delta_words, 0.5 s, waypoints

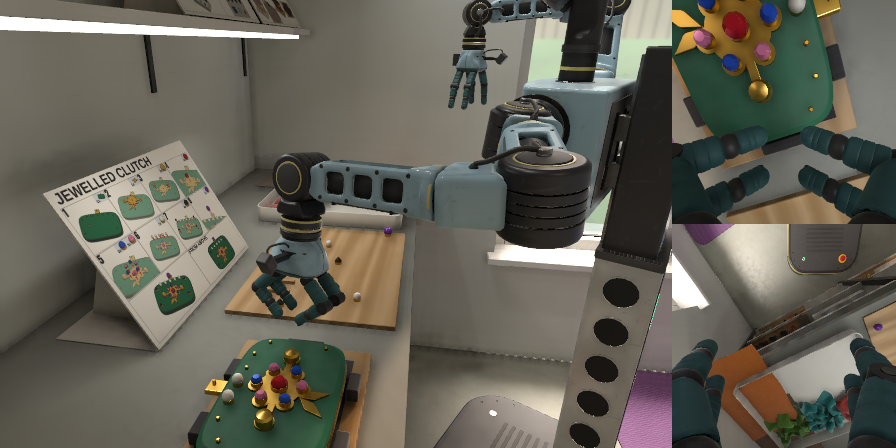R 362 148 1307, 0 100 0, -62 0 -78, 112, tips 19 -66 131, 19 66 131, -19 66 131, -19 -66 131. L -61 391 599, -8 99 -13, -87 0 50, 23, tips 19 19 109, 19 -20 109, -19 -19 109, -19 20 109. Base. Camera 476, 0 36 93, 100 0 0

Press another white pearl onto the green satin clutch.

R away 1 tipaway 0 L right 98 down 43 away 156 tipaway 1 ccw 28t500500500i500500500m500500500r500500500 B500500500
